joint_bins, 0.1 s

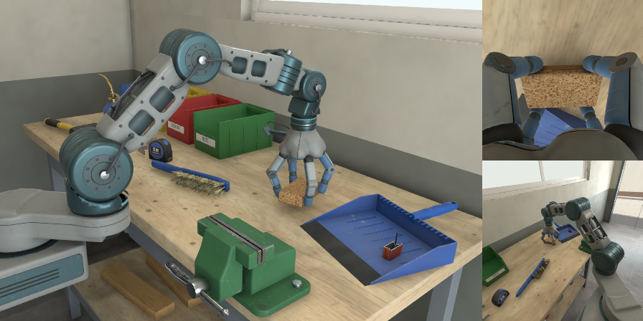R joints 44 -34 38 74 -1 66 19, 653 -193 949, 4 0 -100, 88 -47 3, 87, tips 0 -52 157, 53 0 157, 0 54 157, -55 0 157. Torso joints 590. Camera -112 -878 1404, 60 72 -35, 77 -63 2

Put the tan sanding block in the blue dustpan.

126 132 126 122 128 135 130 114 128 128 128 128 128 128 128 128 128 128 128 128 128
